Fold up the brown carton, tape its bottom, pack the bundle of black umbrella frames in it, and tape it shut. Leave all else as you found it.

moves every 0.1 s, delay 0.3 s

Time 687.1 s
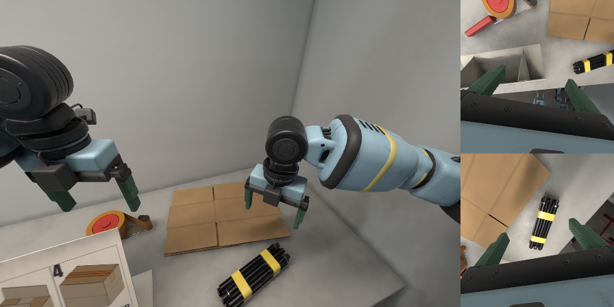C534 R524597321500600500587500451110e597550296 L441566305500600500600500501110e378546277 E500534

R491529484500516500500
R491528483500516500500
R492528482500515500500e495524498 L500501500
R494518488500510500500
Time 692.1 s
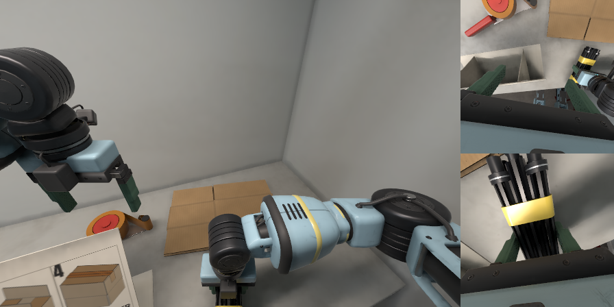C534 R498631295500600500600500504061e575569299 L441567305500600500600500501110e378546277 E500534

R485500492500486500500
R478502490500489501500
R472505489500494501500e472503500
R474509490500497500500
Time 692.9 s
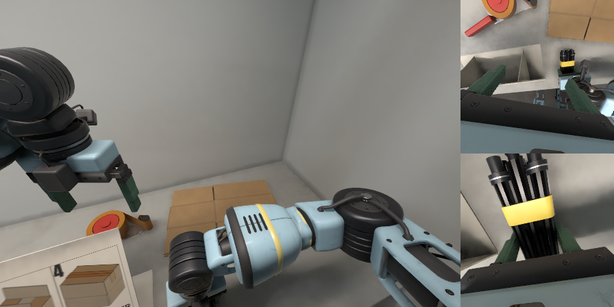C534 R482635287500600500593500536061e559569300 L441567305500600500600500501110e378546277 E500534

hold
hold
R500500500500500500524
hold
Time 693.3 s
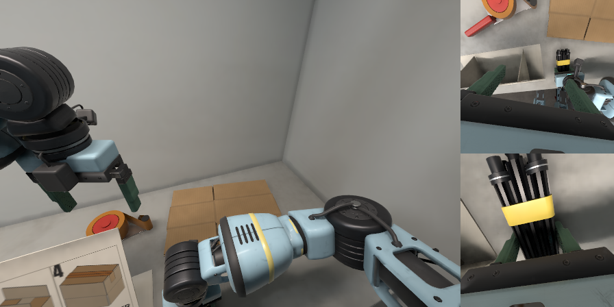C534 R480640286500600500593500536061e555573299 L441567305500600500600500501110e378546277 E500534

hold
hold
hold
hold
R501481499
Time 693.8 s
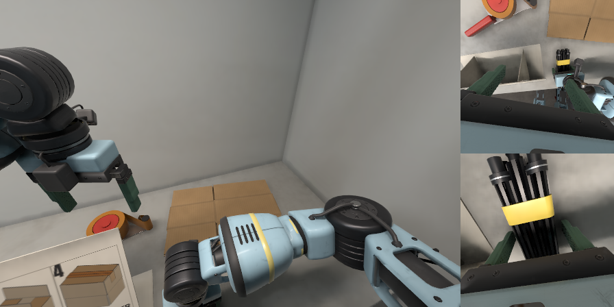C534 R480640287500600500593500536085e556573299 L441567305500600500600500501110e378546277 E500534

R502462500e502478506
R504460504500499500500
R508468509500496500503
R516479516500492500500
R522487523500489499493
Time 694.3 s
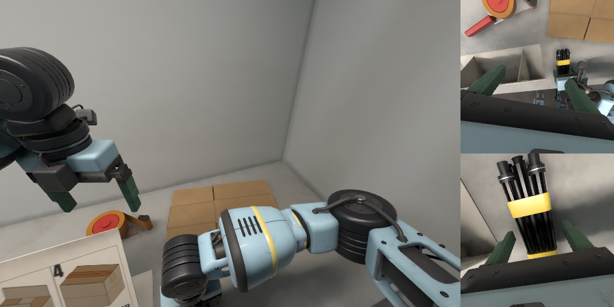C534 R481631286500600500593500536085e556568300 L441567305500600500600500501110e378546277 E500534

R527493530500488499500
R530497534500486500489
R530499534499485500500
R530498533500486500500
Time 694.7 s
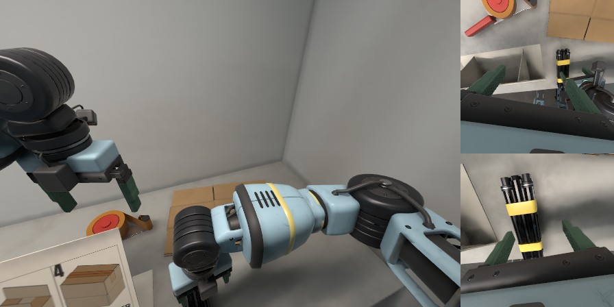C534 R487621293500600500589500546088e564562302 L441567305500600500600500501110e378546277 E500534

R530497533500486500500e526491497
R530498532500485500495
R530499532500485500500
R530498532501485500500
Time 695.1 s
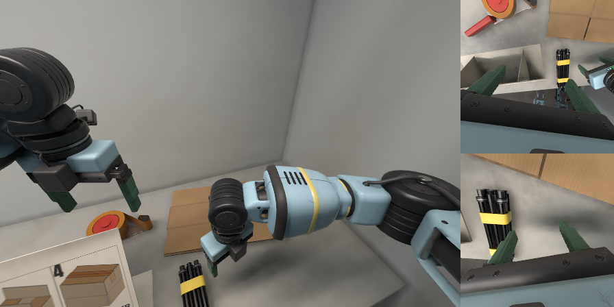C534 R500620308500600500577500564077e577559301 L441567305500600500600500501110e378546277 E500534

R531499532501485500500
R531502532500485499494
R529504531500485499500
R527506530500484500496
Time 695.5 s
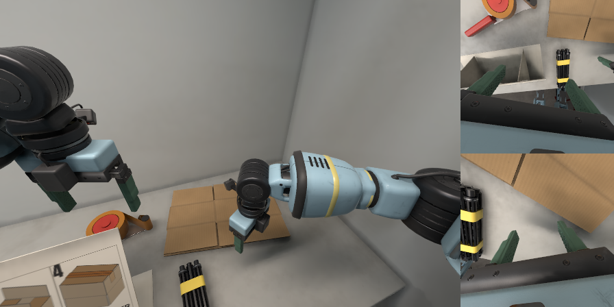C534 R514619322499600500560500580072e587557299 L441566305500600500600500501110e378546277 E500534

R526507530500483500500e506499498
R526508529501483500497
R525507530501483500500
R524507530500483500496
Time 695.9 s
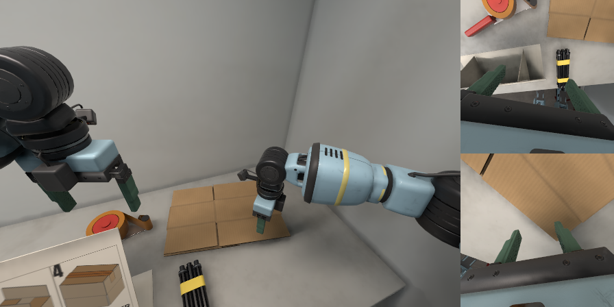C534 R526620336500600499540501592062e592557297 L441566305500600500600500501110e378546277 E500534

R524508530500483500500
R523509530501484500496
R522511528501484500500
R521515526501485500500
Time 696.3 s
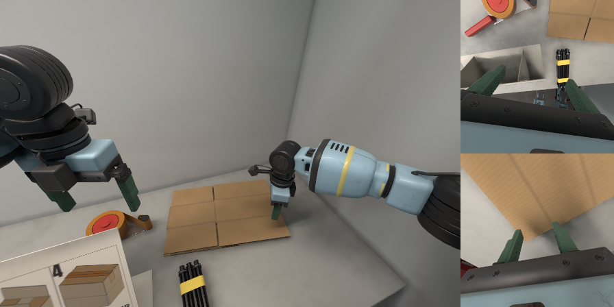C534 R537623350500600499515501599055e592557297 L441566305500600500600500501110e378546277 E500534

R516521520501489500500
R509525513501493499500e485510502
R504518506500496499500
hold
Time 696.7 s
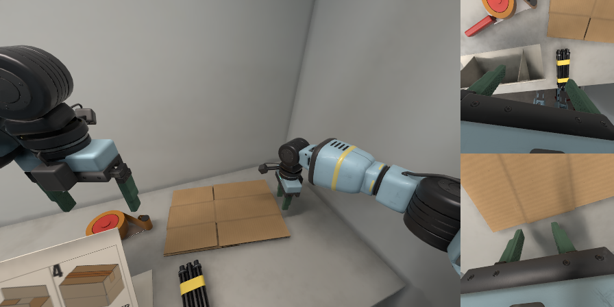C534 R546627361499600499493501600051e588561298 L441566305500600500600500501110e378546277 E500534

R500501500
R500500500501500500500
R500500500
hold
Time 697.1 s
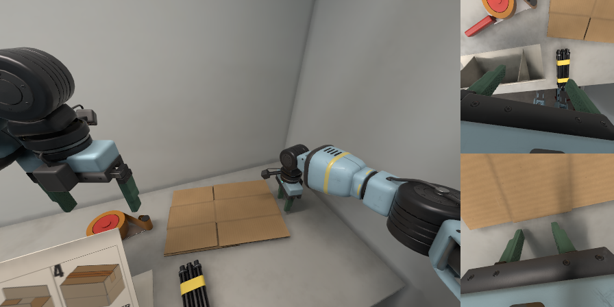C534 R550636366500600499484501599051e584564299 L441567305500600500600500501110e378546277 E500534

hold
L501501501
L505503502498500499500
L510507503497501498500e504498504
L514511505496502497500e505496504
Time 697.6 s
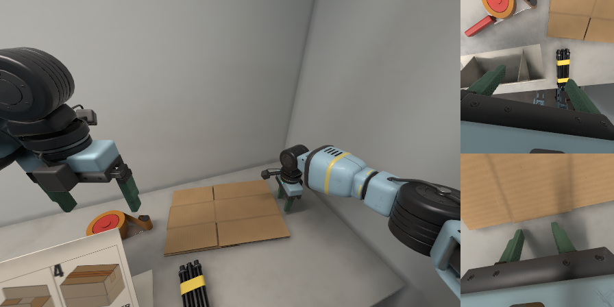C534 R550636366500600500484500599051e584564298 L441567305500600500600500501110e378546277 E500534

L517514506495502497500e507497506
L521517508494501496500e509497508
L524522509494501495500e511498510
L525524511494501495500e512496510
